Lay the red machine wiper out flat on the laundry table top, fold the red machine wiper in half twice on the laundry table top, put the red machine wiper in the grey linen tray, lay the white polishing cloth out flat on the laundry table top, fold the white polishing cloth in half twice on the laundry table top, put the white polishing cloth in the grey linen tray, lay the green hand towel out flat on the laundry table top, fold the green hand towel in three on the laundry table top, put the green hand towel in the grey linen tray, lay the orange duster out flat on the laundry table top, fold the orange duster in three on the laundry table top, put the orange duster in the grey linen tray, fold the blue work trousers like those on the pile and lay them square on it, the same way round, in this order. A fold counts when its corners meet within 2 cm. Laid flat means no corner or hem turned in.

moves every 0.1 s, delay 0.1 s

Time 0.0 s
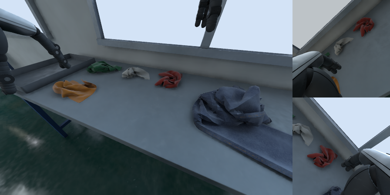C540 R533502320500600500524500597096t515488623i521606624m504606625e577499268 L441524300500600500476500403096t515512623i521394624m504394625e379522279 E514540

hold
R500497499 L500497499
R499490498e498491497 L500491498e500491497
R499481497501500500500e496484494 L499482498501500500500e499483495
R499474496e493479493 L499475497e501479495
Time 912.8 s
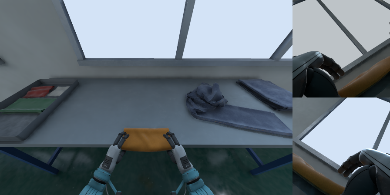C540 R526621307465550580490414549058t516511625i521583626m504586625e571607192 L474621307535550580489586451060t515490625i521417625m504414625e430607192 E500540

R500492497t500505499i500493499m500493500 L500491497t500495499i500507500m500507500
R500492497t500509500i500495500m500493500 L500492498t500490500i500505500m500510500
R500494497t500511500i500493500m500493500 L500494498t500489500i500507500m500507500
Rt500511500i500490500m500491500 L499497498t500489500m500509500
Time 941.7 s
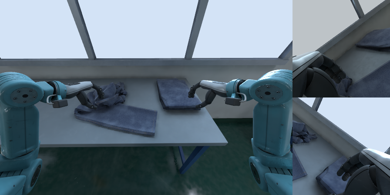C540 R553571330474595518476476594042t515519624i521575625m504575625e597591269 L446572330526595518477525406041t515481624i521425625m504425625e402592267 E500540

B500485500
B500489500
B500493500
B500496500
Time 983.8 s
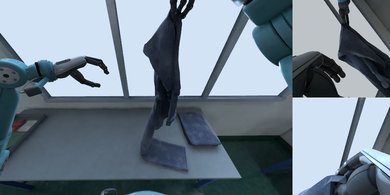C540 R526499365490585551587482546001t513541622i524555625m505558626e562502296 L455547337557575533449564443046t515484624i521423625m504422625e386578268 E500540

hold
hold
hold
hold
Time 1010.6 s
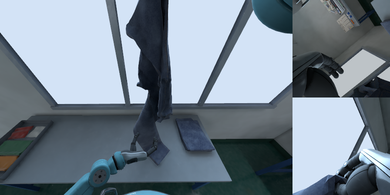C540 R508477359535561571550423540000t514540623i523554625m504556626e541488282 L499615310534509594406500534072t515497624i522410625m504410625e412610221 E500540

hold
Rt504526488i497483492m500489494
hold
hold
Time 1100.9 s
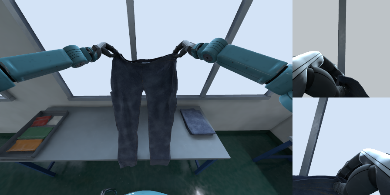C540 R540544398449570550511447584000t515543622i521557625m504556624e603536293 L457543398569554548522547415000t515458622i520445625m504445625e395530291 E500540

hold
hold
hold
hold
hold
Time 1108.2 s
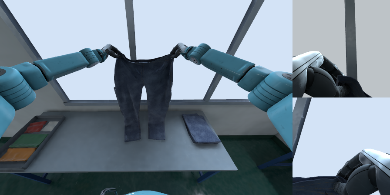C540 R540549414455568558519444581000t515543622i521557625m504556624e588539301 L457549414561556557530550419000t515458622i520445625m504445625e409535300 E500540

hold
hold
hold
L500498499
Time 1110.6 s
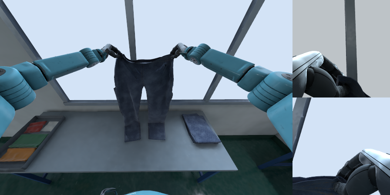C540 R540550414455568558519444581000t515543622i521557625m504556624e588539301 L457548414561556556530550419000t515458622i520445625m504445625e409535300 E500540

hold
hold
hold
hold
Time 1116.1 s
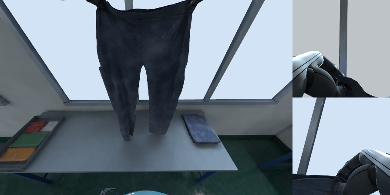C540 R541490376450569552513447584000t515543622i521557625m504556624e603511286 L457490377569554548523547415000t515458622i520445625m504445625e393501276 E500540

R501476474500499500500 L501477474e494491486
R502478474500498500500 L500478473499502500500e494492485
R501485471498498501500 L499486470498503499500e490497484
R501494468496498501500 L498495466497503498500e486502482
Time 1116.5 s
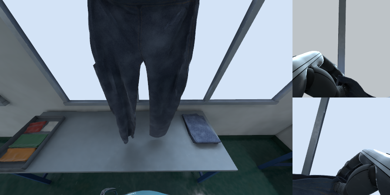C540 R541481364448570550512448585000t515543622i521557625m504556624e606507281 L457481364570554546521546414000t515458622i520445625m504445625e389498268 E500540

R500498467495498502500e512496485 L498499466496503498500e485504482
R500499466495498502500 L499499466495504498500e486505484
R501499465495498502500 L500499466495504498500e487506485
R501499466496497502500 L500500466495504498500e487506484
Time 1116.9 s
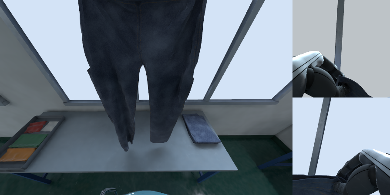C540 R541481351446571545511453588000t515543622i521557625m504556624e610506276 L457481352574554540519540411000t515458622i520445625m504445625e385499263 E500540

R501499466495497502500 L500499466496504497500e488507484
R500498466495498502500 L499499466496504497500e489507485
R500499467495498502500 L499499466495504498500
R500499467495498502500 L499500467495504498500
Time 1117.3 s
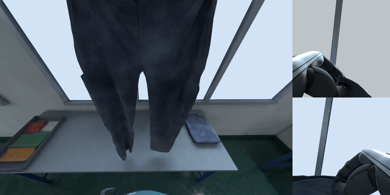C540 R541481335442572538509460591000t515543622i521557625m504556624e615506269 L457480335578553532515533407000t515458622i520445625m504445625e378503254 E500540

R500500467495498502500 L500501467495504498500
R500500467495497502500 L500500467495503497500e491512492
R501500467495497502500 L500499467496503497500e492511492
R501499468495498502500 L499499468495504498500e492510493
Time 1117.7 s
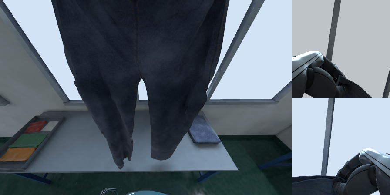C540 R541481323439573531507466594000t515543622i521557625m504556624e617506266 L457481323582552526513527405000t515458622i520445625m504445625e375506251 E500540

R502499472494497503500 L499499471494505498500e494510496
R502502476493496503500 L499502476493505497500e495509497
R502503479492496504500 L500504479493506497500
R501503480492496504500 L500503480493506497500
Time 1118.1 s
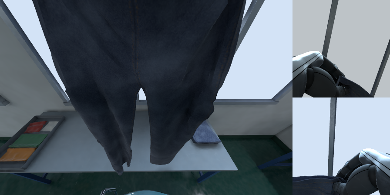C540 R541482311435572522505475597000t515543622i521557625m504556624e620507262 L457481311585550516507519402000t515458622i520445625m504445625e373511249 E500540

R501503479492495504500 L499504480493506497500
R501503479492496504500 L499504480494505496500
R501507483 L499508483496503498500
R501510488498499501500m500493497 L499511488
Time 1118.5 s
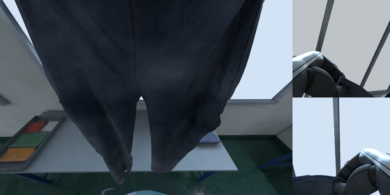C540 R541484302430570511501485599000t515543622i521557625m504556624e622508260 L457483303588547505501510400000t515458622i520445625m504445625e371514247 E500540

R501513491 L500513491
R501513492 L500514492
R501513492 L500514492
R501513491 L499513492
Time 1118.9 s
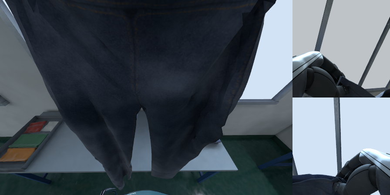C540 R541489298429570510500486599000t515543622i520557625m504555624e625512258 L457489299588547505500509400000t515458622i520445625m504445625e368518244 E500540

R500516493 L499516494
R500520497 L499520497
R500521500e508511490 L499522500
R500521501 L500522501
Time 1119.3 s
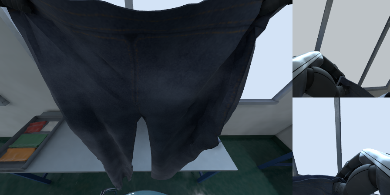C540 R541497296429570510500486599000t515543622i520557625m504555624e628516255 L457497297588547504500509400000t515458622i520445625m504445625e367524242 E500540

R500521500 L501521500
R500522499 L500522499
R500521499 L500521499
R500519500 L500520499
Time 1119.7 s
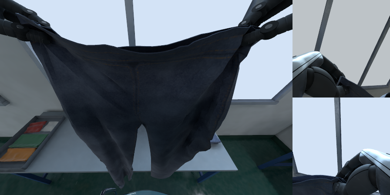C540 R541507296429570510500486599000t515543622i520557625m504555624e631521251 L457507297588547504500509400000t515458622i520445625m504445625e365530239 E500540

R501512500 L500512500
hold
hold
hold
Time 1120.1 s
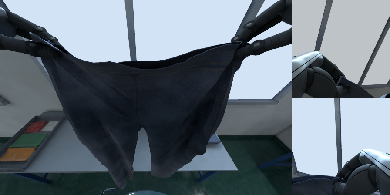C540 R541511296429570510500486599000t515543622i520557625m504555624e632524248 L457511297588547504500509400000t515458622i520445625m504445625e365533237 E500540

hold
hold
hold
hold
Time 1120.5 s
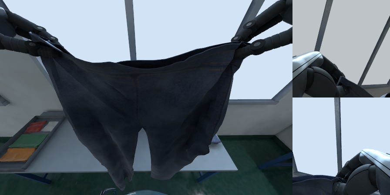C540 R541511296430570510500486599000t515543622i520557625m504555624e632524249 L457511297588547504500509400000t515458622i520445625m504445625e365533237 E500540

hold
hold
hold
hold
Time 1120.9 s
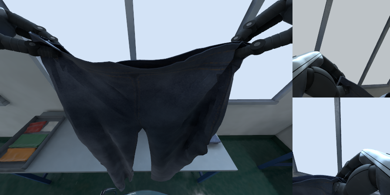C540 R541511296430570510500486599000t515543622i520557625m504555624e632524249 L457511297588547504500509400000t515458622i520445625m504445625e365533237 E500540

hold
hold
hold
hold
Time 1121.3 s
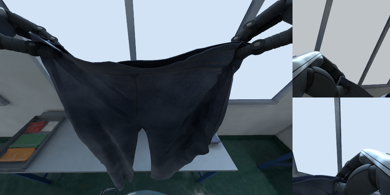C540 R541511296430570510500486599000t515543622i520557625m504555624e632524249 L457511297588547504500509400000t515458622i520445625m504445625e365533237 E500540

hold
hold
hold
hold
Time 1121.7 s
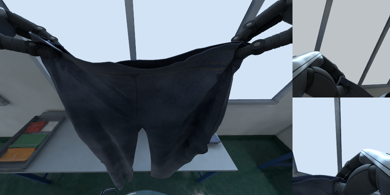C540 R541511296430570510500486599000t515543622i520557625m504555624e632524249 L457511297588547504500509400000t515458622i520445625m504445625e365533237 E500540

hold
hold
hold
hold
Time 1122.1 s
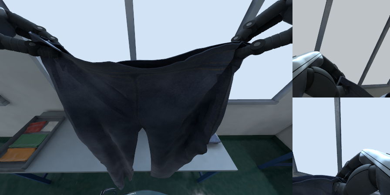C540 R541511296430570510500486599000t515543622i520557625m504555624e632524249 L457511297588547504500509400000t515458622i520445625m504445625e365533237 E500540

hold
hold
hold
hold
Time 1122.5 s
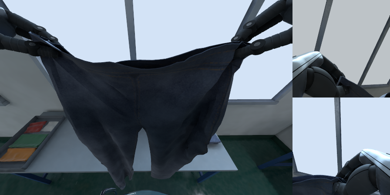C540 R541511296430570510500486599000t515543622i520557625m504555624e632524249 L457511297588547504500509400000t515458622i520445625m504445625e365533237 E500540

hold
hold
hold
hold
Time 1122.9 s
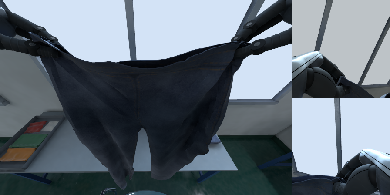C540 R541511296430570510500486599000t515543622i520557625m504555624e632524249 L457511297588547504500509400000t515458622i520445625m504445625e365533237 E500540

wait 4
R500501507502501500500 L499501507501499500500
R499503515503501499500 L499503515502498501500
R499504519503501498500 L500503519502498501500
R501504519503502498500 L499503520502498501500
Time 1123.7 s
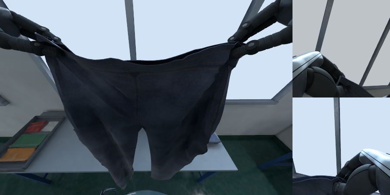C540 R541512300430571512501484599000t515543622i520557625m504555624e632524250 L457512300588547506501510401000t515458622i520445625m504445625e365532238 E500540

R501503518503502499500 L499503519502497500500
R501503518503502499500 L500503518502497501500
R500503519503502499500 L501503518503497501500
R500504521503502499500 L501504520503497501500
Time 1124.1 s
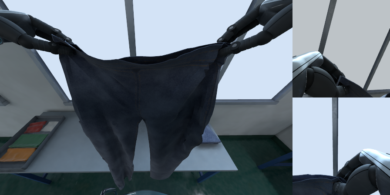C540 R541514309433572517503480598000t515543622i520557625m504555624e631524254 L457513309587548511505514401000t515458622i520445625m504445625e366530242 E500540

R500504523503502499500 L500505523502496501500
R500504524504503499500 L500505524502496502500e503491508
R501504523504503499500e497498507 L499504523503497502500e503491508
R500504522503502499500e497497506 L499503522503497501500e503493509
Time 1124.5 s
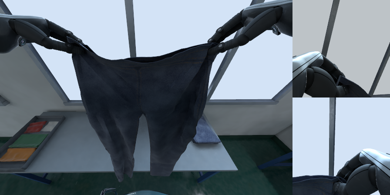C540 R541515317434572522505476597000t515543622i520557625m504556624e629524257 L457515318585549516509516402000t515458622i520445625m504445625e367527245 E500540

R500503521503502499500 L500504522502496501500
R500505522503502499500 L500506523502496501500
R500510524503502498500 L500510524503497501500
R499518525503502498500 L499516525502498502500
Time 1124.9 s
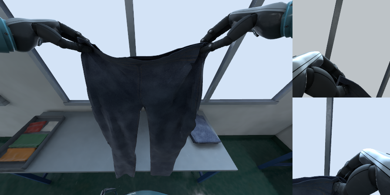C540 R541517327436572526507472596000t515543622i520557625m504556624e628524260 L457517328584550522513520403000t515458622i520445625m504445625e368524250 E500540

R499521525503502498500 L500518525502498502500
R500521525504501498500 L500519525503498501500
R500520525504501499500 L501519525503498501500
R500519525503502499500 L501520525502498502500
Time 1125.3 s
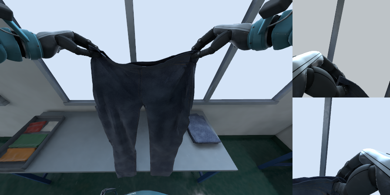C540 R541526338439573531508467594000t515543622i520557625m504556624e627526264 L457525339582551525515524404000t515458622i520445625m504445625e370524255 E500540

R500520525503502498500 L500520526502499502500e506498515
R501521526503501498500 L499521526502499501500e507500515
R501522524502501499500e495506510 L499522525502498501500e506504516
R501523523502502499500e495507509 L500525523502498502500e506509517
